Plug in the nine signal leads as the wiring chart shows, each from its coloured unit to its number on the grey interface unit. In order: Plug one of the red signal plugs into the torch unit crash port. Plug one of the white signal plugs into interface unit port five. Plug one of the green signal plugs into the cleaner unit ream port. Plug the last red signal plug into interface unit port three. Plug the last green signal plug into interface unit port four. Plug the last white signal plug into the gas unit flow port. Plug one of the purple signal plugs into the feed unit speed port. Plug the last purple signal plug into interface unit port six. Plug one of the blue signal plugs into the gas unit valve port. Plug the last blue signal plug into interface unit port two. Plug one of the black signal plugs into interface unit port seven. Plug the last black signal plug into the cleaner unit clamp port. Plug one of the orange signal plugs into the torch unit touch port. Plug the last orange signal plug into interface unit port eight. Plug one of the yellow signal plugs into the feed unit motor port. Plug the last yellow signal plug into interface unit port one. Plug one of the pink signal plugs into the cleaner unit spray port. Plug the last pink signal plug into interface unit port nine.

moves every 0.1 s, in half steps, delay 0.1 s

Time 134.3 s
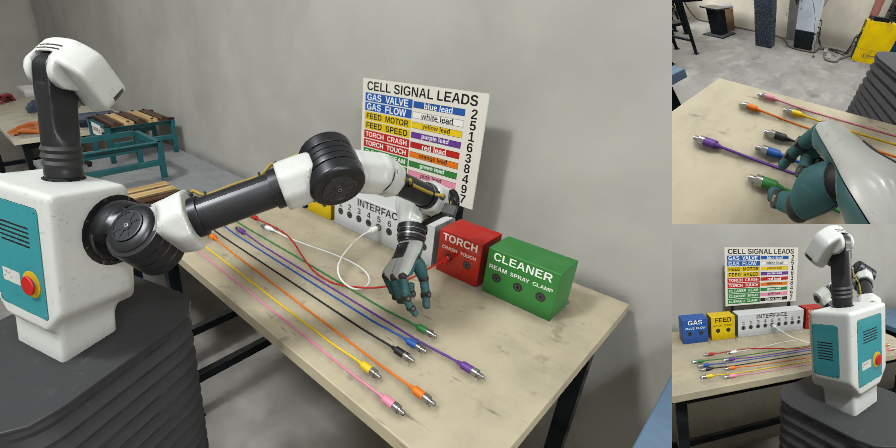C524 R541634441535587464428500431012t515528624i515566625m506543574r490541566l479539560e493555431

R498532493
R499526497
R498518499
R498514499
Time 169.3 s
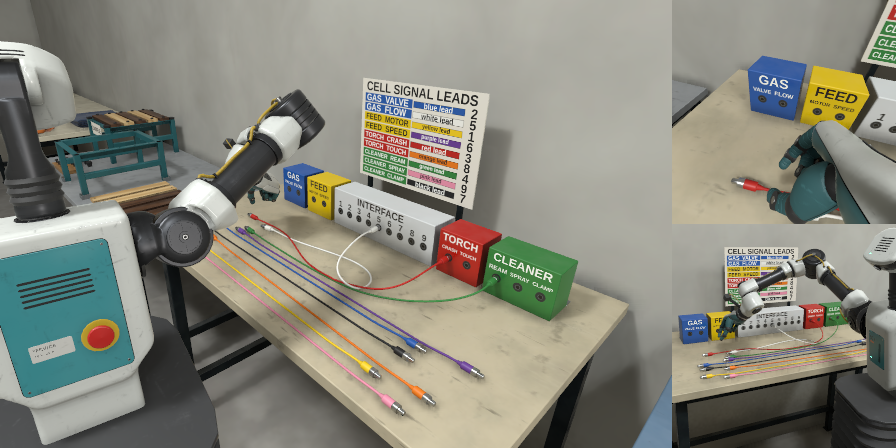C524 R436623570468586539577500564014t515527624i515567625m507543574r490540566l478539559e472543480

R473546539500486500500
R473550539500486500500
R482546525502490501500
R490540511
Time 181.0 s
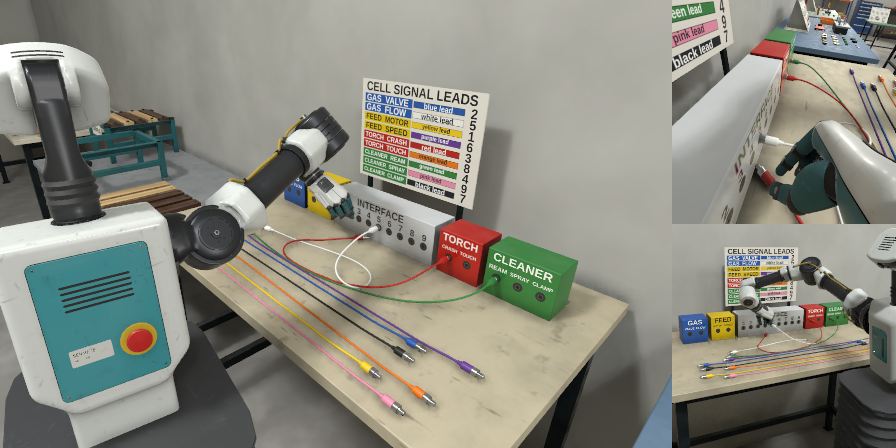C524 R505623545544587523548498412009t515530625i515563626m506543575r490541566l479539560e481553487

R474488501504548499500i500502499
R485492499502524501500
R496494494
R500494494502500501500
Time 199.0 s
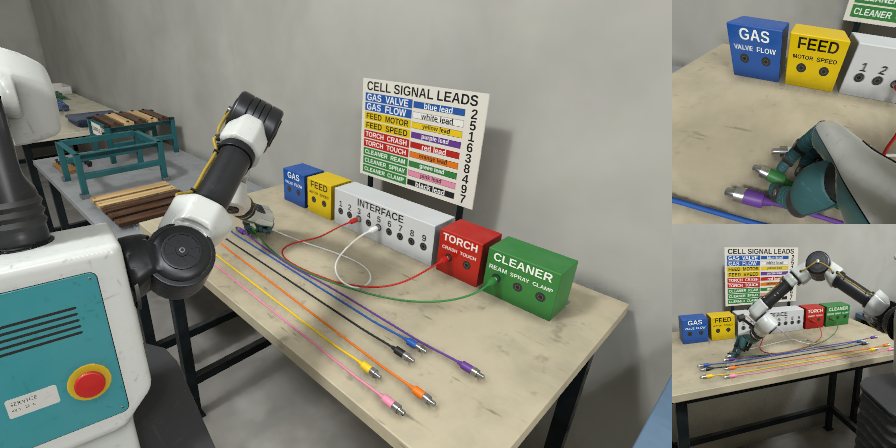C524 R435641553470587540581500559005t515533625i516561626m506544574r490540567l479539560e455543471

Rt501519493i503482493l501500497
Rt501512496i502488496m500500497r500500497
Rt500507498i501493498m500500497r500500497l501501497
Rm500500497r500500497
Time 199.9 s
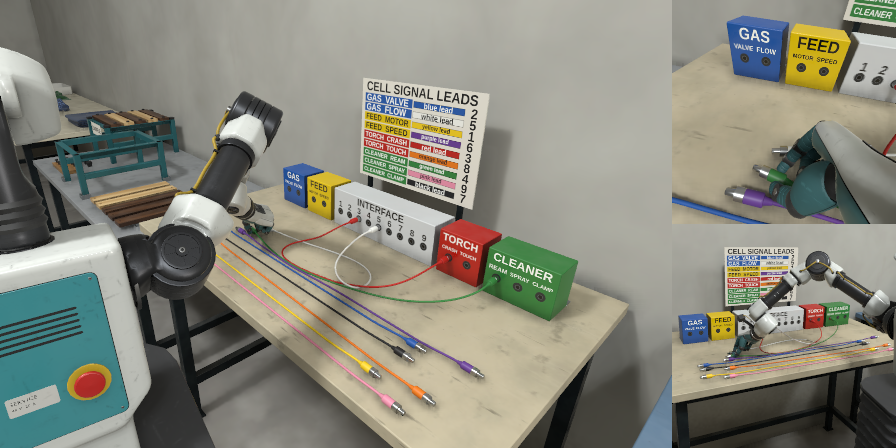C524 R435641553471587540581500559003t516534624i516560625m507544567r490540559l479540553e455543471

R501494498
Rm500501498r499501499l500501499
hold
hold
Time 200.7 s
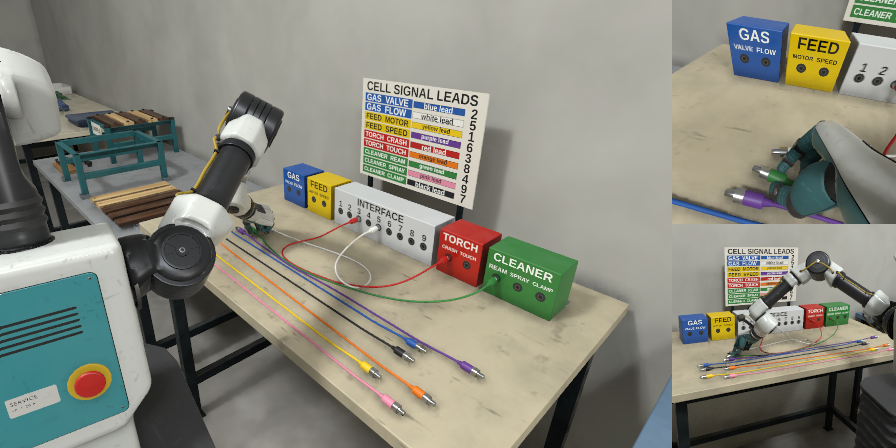C524 R435641553471587540581500559004t515534624i516560625m507545563r490542556l478542551e455543470

hold
R499496497
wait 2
R498476495
R498454495t501506498i501493498r500501500
R498436495t501505498i501494498
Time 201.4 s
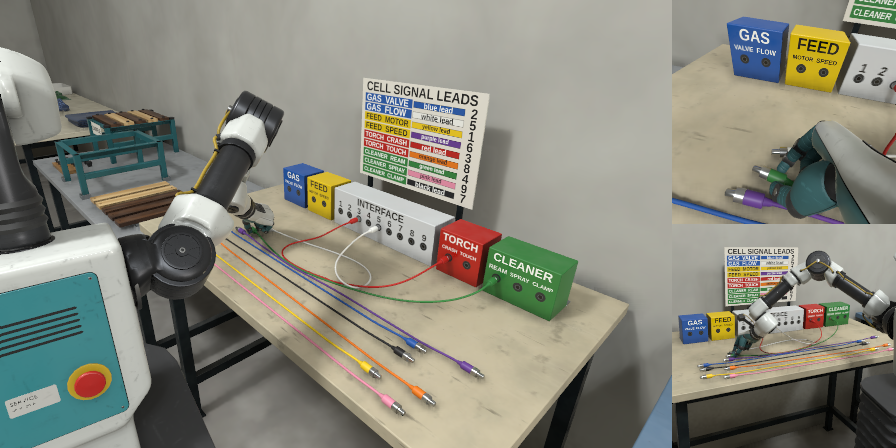C524 R434638553471587540581500559004t515534624i516560625m507545563r490542556l478542551e457541469

R503432497500502500500t501505499i501495499m500500501l500500501
R523432502502512501500t501505499r500500501l501499501
R548440503501526503500
R577458500503544503500t500504499m500500501r500499501l501499501
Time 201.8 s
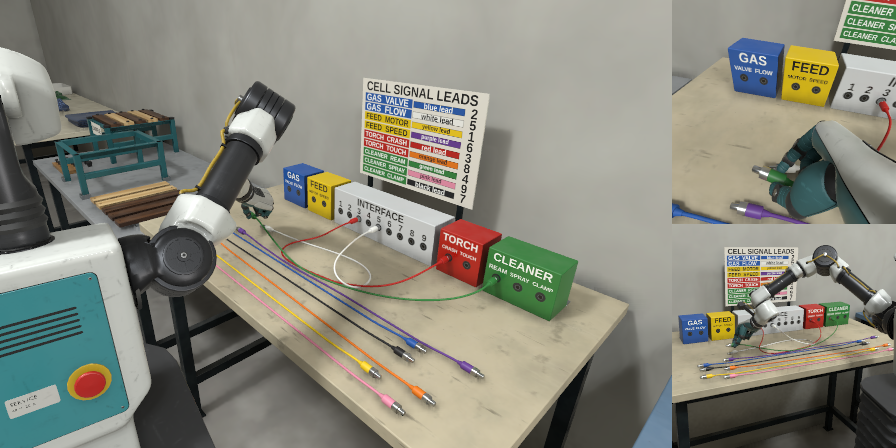C524 R437626553473586543584500554004t515534624i516560625m507545564r490543557l478542552e464538464

R599472496503556503500t501505498i501494498
R609482486503564503500t501507498i501493498
R611484476501566504500t501508497i501491497m500500499r500501499l500501499
R606484466501568503500t501509497i501491497
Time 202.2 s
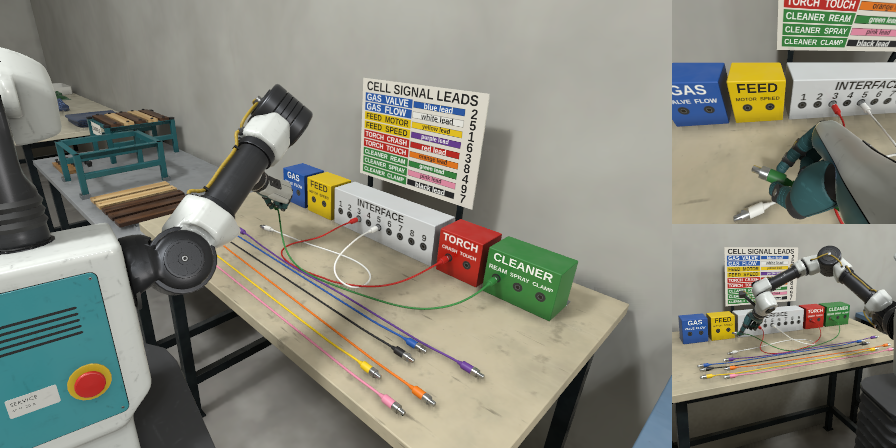C524 R458621552489585552598503518004t516534624i516560625m507545564r490542557l479541552e472541462

R600484458499568502500t501510497i501489496
R597486450498568499500t501511497
R594490440498570499500
R588494432496570499500
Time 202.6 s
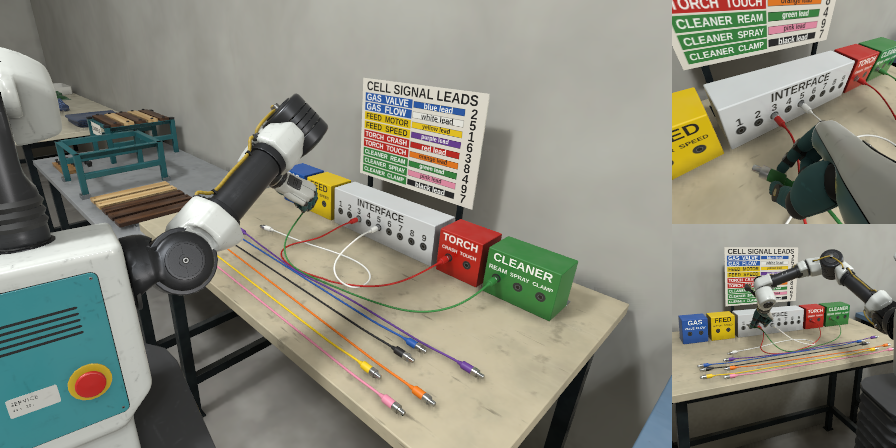C524 R479618543512585551596504471003t516534624i516559625m507545563r490543556l478542551e478545460

R578494426494568498500
R561494431495560496500
R544494444495548496500
R523496466497528497500
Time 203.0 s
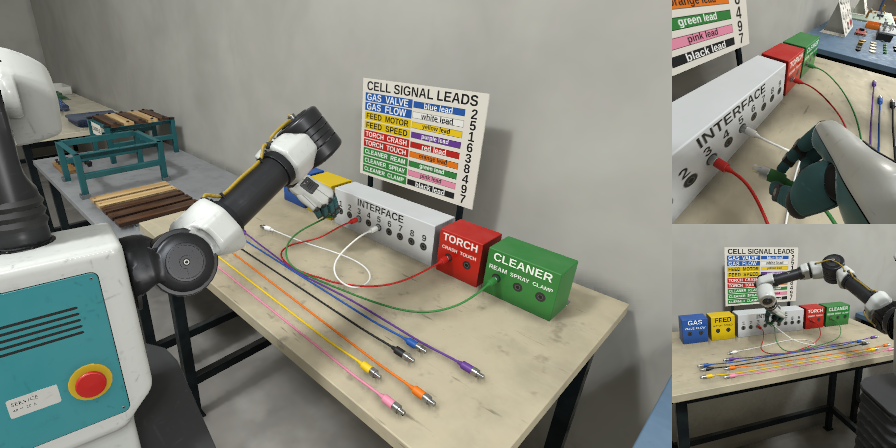C524 R495618530532586539574502433003t516534624i516559625m507545563r490543556l478542551e484549459

R510496484t501509497i502491497r499500499
Rt500505499i501495499
Rt500503499i501496499m500500501r500500501l500500501
Ri500496499l500499501
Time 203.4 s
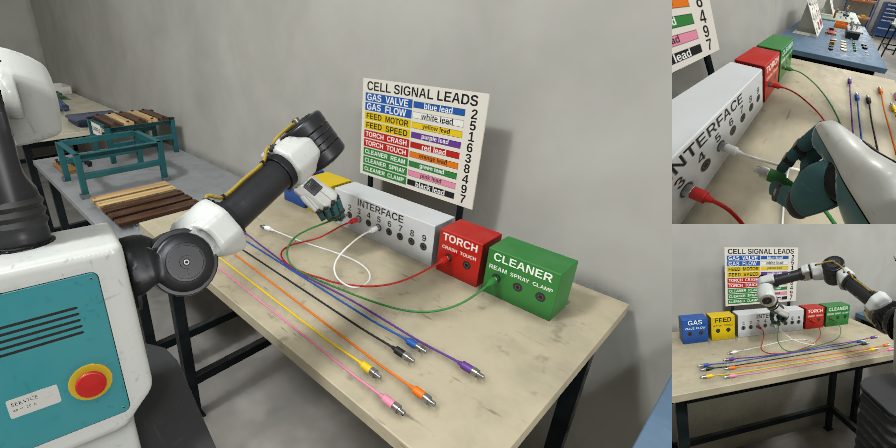C524 R497618527536586535568501427004t516534624i516560625m507545563r490543556l478542551e484550459

Rm500500502r500499502l501499502 B500497500
Rt500505499i500495499 B502487500
B503477501
B503474501
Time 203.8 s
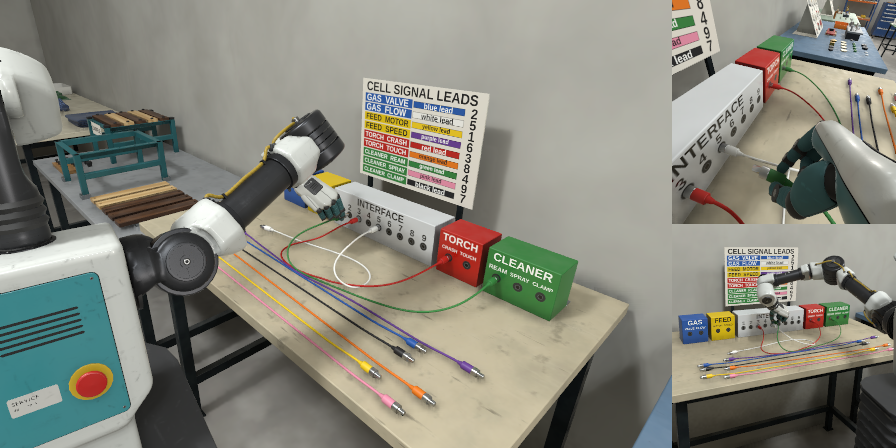C524 R499617528537586535568500427004t516534624i516560625m507545565r490542558l479541553e487550463

B502481500
hold
hold
hold
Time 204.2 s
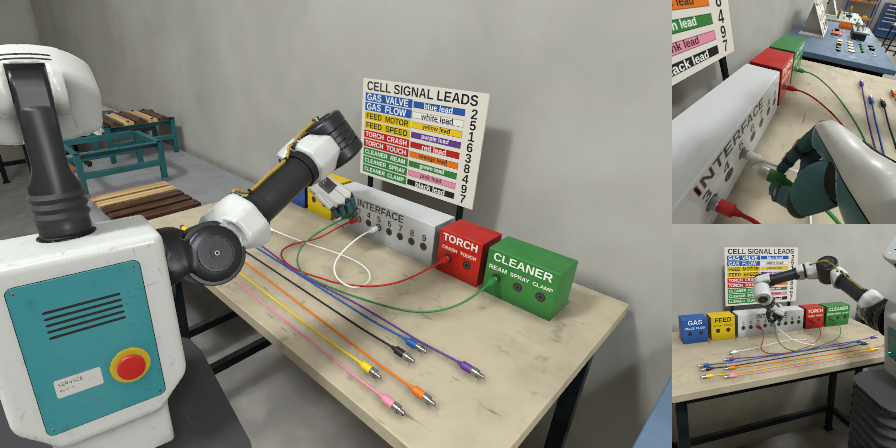C524 R505619534536587534568500427004t516534624i516560626m507545565r490542558l479541553e492550465

hold
hold
hold
hold
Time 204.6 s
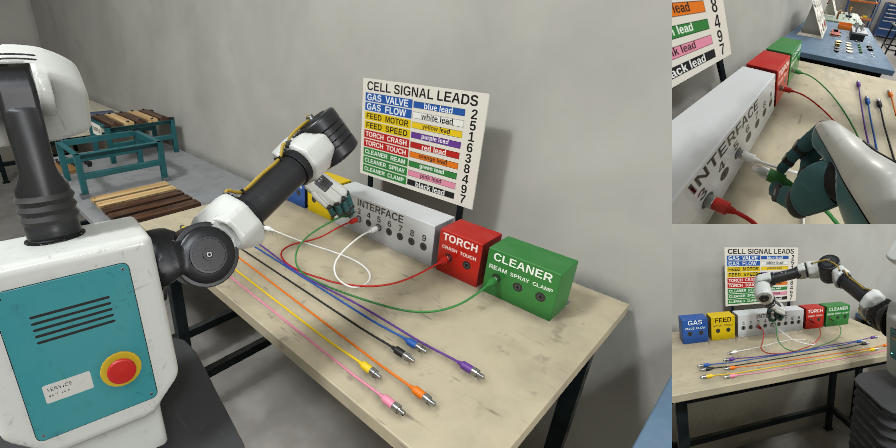C524 R504618533536586535568500427004t516534624i516560626m507545565r490542558l479541553e491550466

hold
hold
hold
hold
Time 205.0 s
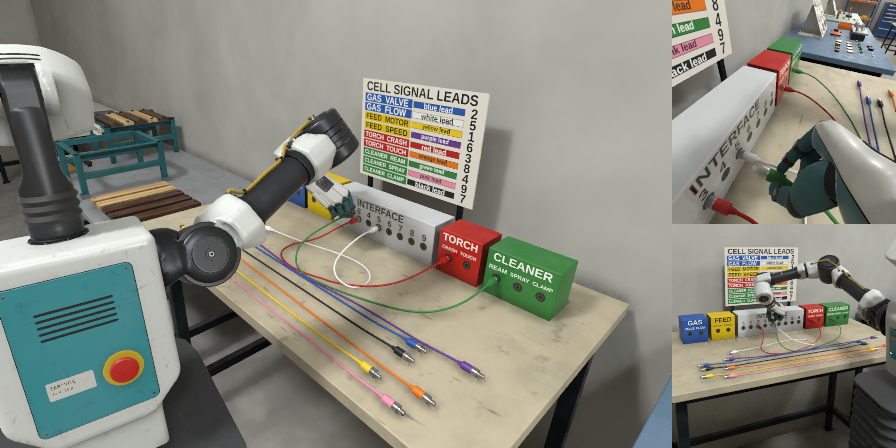C524 R504618533536586535568500427004t516534624i516560626m507545565r490542558l479541553e491550465

R506516502500498500500i501494498m499499501
R512536509500496500500
R516548514500494500500
R517546517500494500500t500506498i501494498
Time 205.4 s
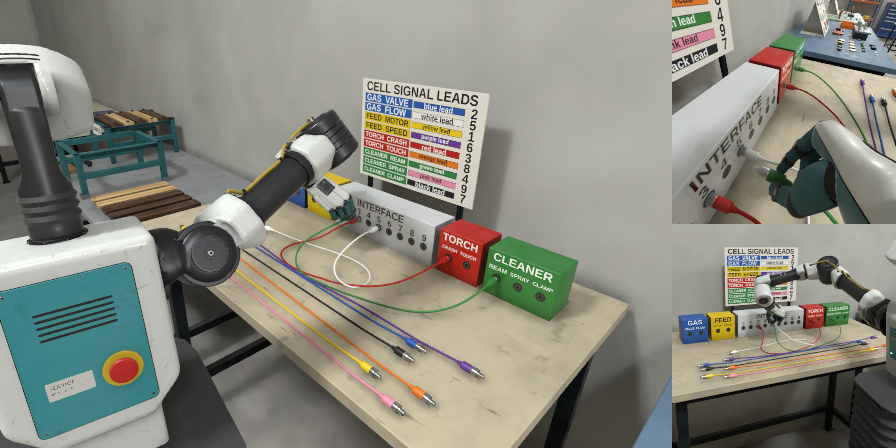C524 R506623534536587535570500428004t516534624i516559625m506544566r490542558l479541553e490552468

R519536518500494500500t500508498i501493498m500501499
R519522518t500509497i501492497m500501498r500501499l500500499
R513508511t500510497i501490497r500501498
Rt500506498i501494498l500501499
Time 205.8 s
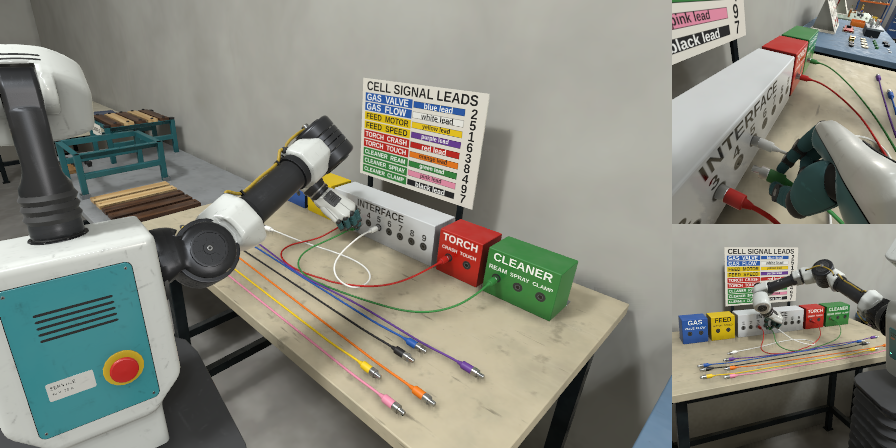C524 R510631539535587536572500430003t515534624i516559625m506545565r490542558l478541553e488555470

Rt501505499i501495499r500500499
Rm500500501r500500501l500500501
hold
hold
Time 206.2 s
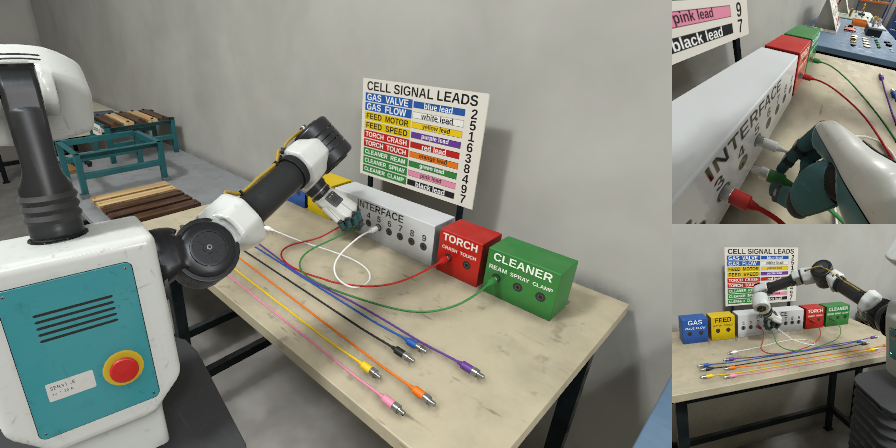C524 R510631539535587536572500431004t516534624i516560625m506545565r490542557l478541552e488555470

R506496500502502501500
R514496503502504501500
R515496505
R509494503500502500500
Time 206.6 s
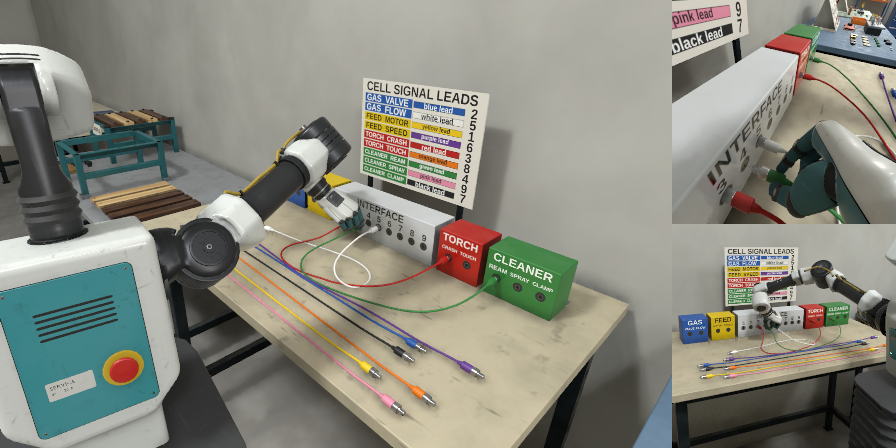C524 R512631540535586536571501429004t516534624i516560625m506545565r490543558l478541553e487556471

R506494502
R504496499
R504496499
R504494501
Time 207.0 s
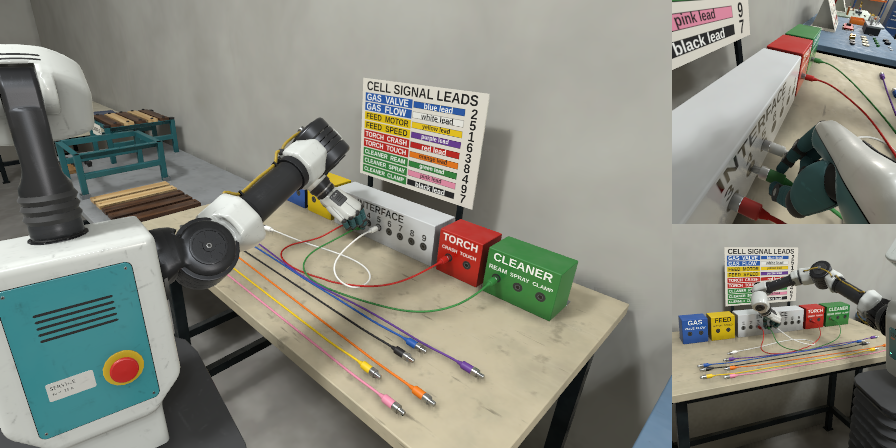C524 R513631541535587536570501429004t516534624i516560625m506545565r490543558l478541553e487556472

hold
R503496499
hold
hold
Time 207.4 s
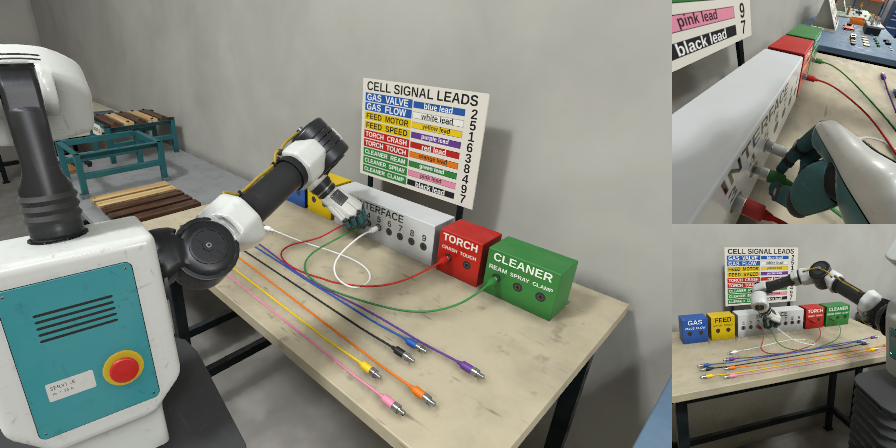C524 R514631542535587536570501429004t515534624i516559625m506545565r490543558l478541553e486556472

hold
R497492503500508500500t501511497i501489496m500499501r500499501
R495490509500512500500t502518494i503482493l501500500
R497494508t503525490i504475489m500500499r500500499l501500499
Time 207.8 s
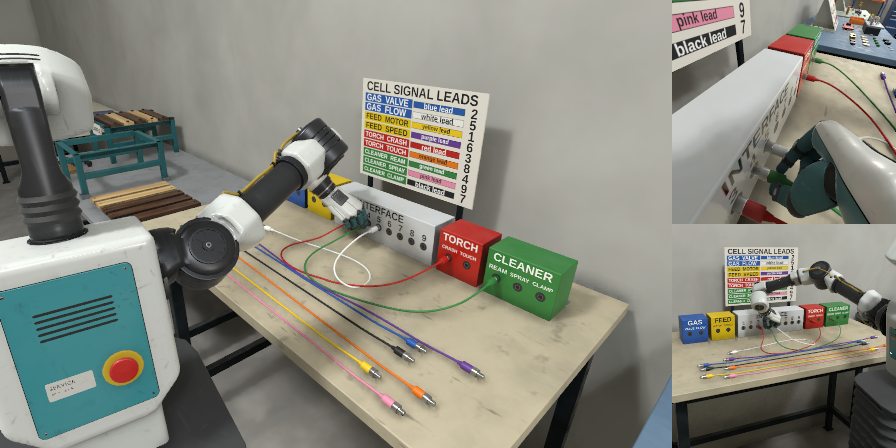C524 R514630542536587534568501427002t515535624i516559625m506544566r490542558l478541553e483556474

R504500499501500498500t504528488i506471486r500501498
R510500495503494499500t504531485i506467482m500501498
R510500495502494501500t505535482i506464479l500501499
R507498498500502500500t506539478i508462476m500500499r500501499
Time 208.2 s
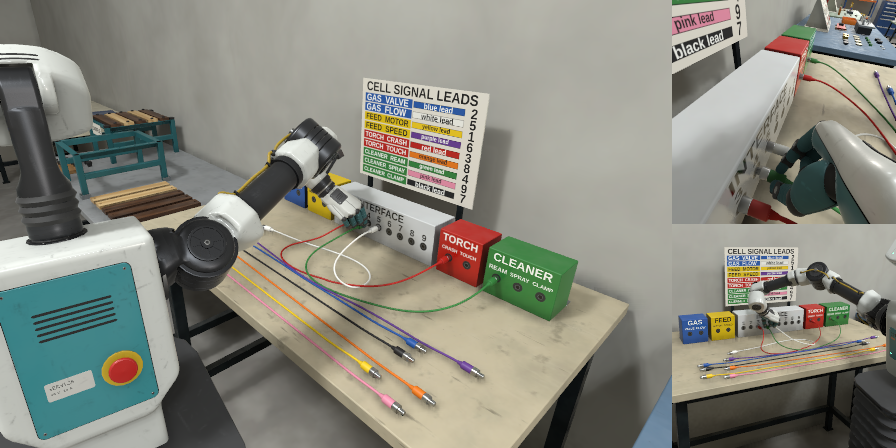C524 R514630543537586535568501427000t515536624i516557625m506545564r490543557l479541552e484557473

R502498505500512500500t508541476i509462475m500500499
R499498508500518500500
R500496511500516500500t508536480i508465478
R502498505500506500500t505526486i506473484
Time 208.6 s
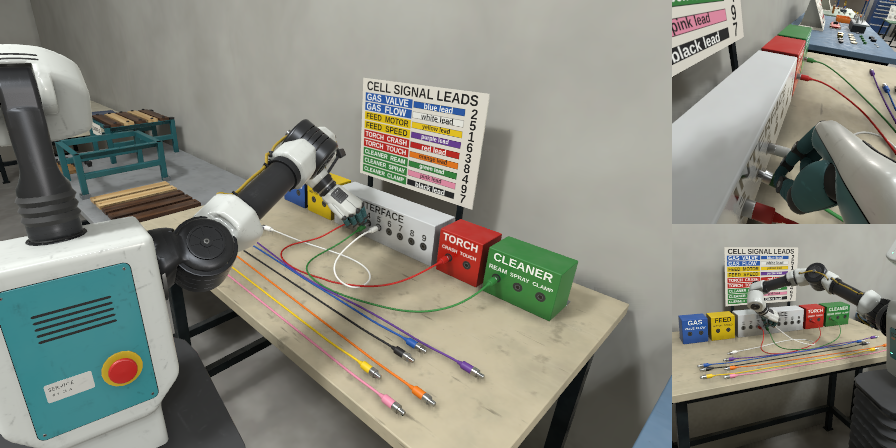C524 R515630543540586531561500421000t514544621i517552623m506545563r490543556l478542551e479559477

R506498502502494501500t505521490i505478488m500500501r500499500
R505500498t502498503i499508502m500499511r500497510l501497508
R503500497t502498503
Rt502500502
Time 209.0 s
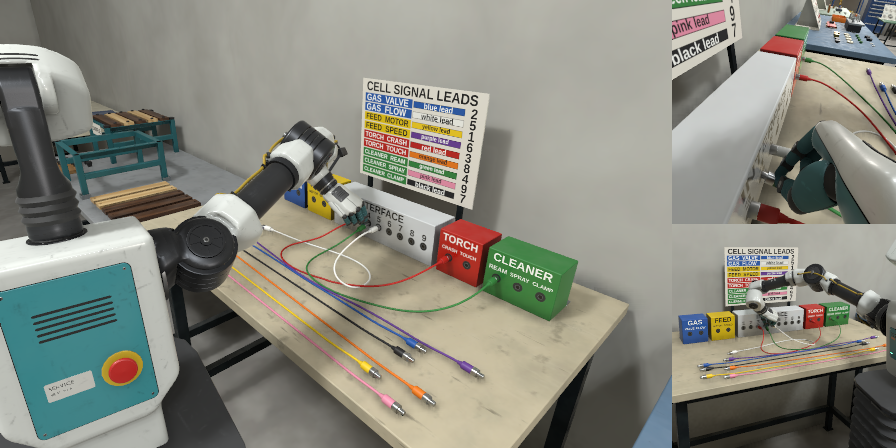C524 R515630544539586532562501422000t514543623i517554624m506543569r490541561l479540555e480559476

Rt502503499i501495499m500500502r500500502
Rt502504498i501492498m500500499r500500498l500500499
Ri501492498m500500498
R499496496t501500499i500498499m500500499r500500499
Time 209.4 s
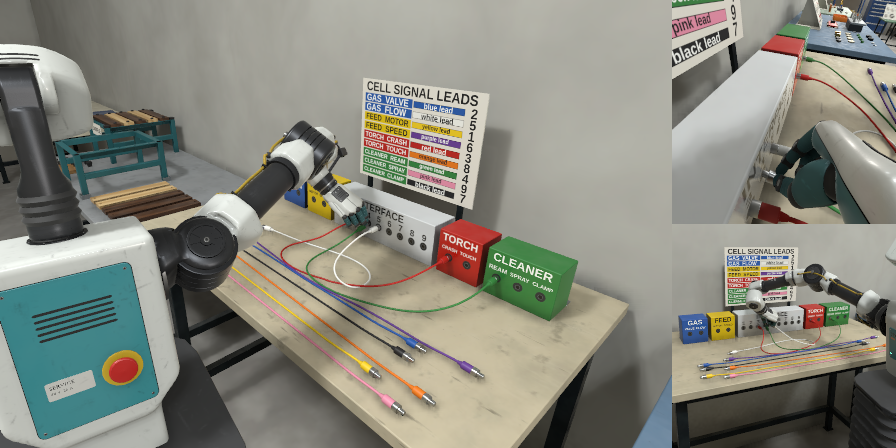C524 R515630544539586532562501422000t515544623i517556624m506544573r490540565l479539559e480558476

R497494497t500491501i499505501m500500501r500500501l500500501
Rt500485501i498510501m500500502r500500502
R498496495t500485501
R500500487500492500500t500491501l500500501
